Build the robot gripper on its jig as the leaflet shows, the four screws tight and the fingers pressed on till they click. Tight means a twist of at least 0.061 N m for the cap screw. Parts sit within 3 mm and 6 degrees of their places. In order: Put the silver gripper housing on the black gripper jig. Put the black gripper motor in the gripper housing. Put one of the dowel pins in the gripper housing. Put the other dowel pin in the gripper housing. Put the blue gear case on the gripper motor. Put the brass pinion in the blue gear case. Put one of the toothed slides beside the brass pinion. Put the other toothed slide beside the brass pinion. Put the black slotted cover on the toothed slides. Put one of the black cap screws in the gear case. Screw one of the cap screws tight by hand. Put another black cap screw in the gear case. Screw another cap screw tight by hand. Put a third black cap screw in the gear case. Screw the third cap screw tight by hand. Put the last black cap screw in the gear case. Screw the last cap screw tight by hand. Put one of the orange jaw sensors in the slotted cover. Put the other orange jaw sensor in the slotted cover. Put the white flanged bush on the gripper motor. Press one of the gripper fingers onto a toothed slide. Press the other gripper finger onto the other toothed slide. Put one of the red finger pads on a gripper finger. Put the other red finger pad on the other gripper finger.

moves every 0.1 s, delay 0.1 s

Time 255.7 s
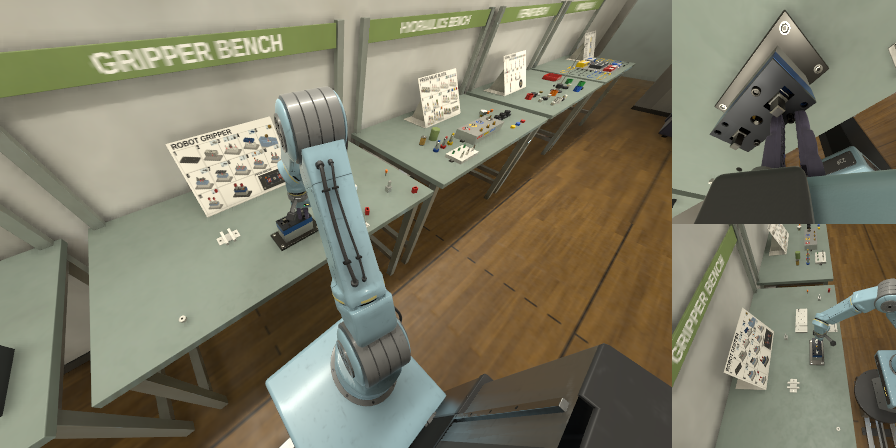C547 R471643396501600499598499518012e492535341

R501500498500453500500e519500506
R501500498500453501500
R502500499500454501500
R502500500500453500500
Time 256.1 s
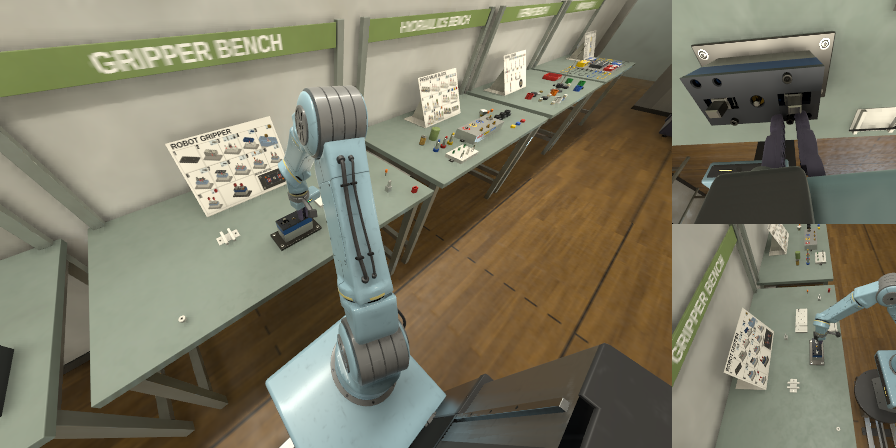C547 R472643395500600499563501578012e500535343

R502500500500460500488
R500500501500498500500
R499500501500537500500
R498500501500556500500
